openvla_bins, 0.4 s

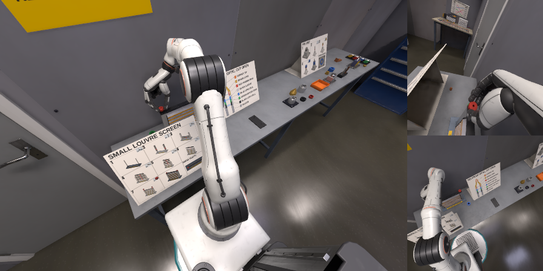R -231 -154 793, 5 77 64, -97 18 -14, 19, tips 21 45 176, 34 84 178, 9 86 177, -14 61 79, -31 60 72. Base. Head -34 52. Camera 778, 0 -62 -79

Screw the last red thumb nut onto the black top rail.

128 128 130 128 128 128 7 128 128 128 128 128 128 128 128 128 128 128 128 128 128 128 128 128 128 128 128
